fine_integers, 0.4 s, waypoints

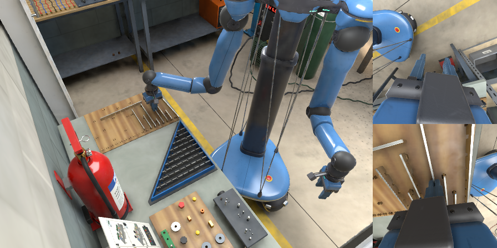R 159 -591 26, 0 0 -100, -77 64 0, 4. L 420 301 78, 0 0 -100, 97 24 0, 46. Base. Camera 1119 -38 1154, -61 -23 -76, -34 94 -2
15912,-59115,2570,-13259,28460,30,351,41976,30070,7752,19316,24739,-7,4638,0,0,0

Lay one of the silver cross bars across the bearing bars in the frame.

15952,-59122,6556,-13260,28457,14,0,41976,30079,7747,19315,24739,-9,4638,2,1,4
